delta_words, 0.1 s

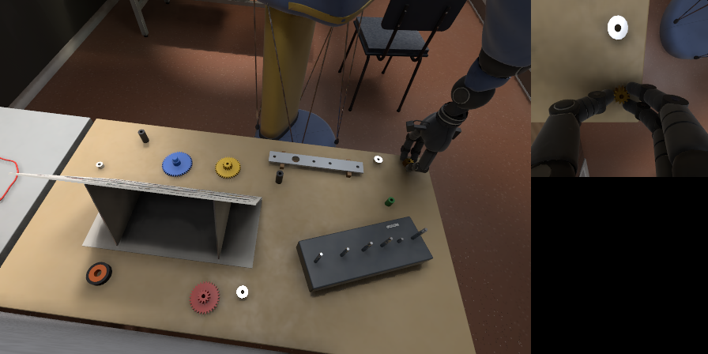R 470 630 465, 0 100 0, 18 0 98, 15, tips 0 -19 176, 15 20 178, -15 16 177. Base. Camera 1472, 4 85 53, 100 -4 0

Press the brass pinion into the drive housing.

R right 0 close 14t500511496i500488496m500494498 B500500500
